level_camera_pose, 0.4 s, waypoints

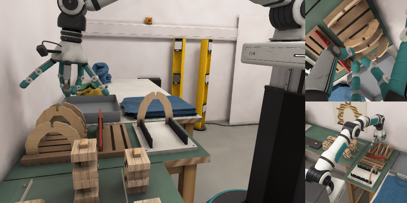R -259 139 613, -13 99 -3, -24 0 97, 20, tips 0 -18 147, 112 -37 129, 10 14 146, -11 14 146, -112 -37 130. Base. Camera 320, 1 26 96, 100 -2 0
R435535403487599497476500597020t500500500i500500500m500500500r500500500l500500500 B500500500

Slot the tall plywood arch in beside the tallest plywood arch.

R431540401487599497476500597020
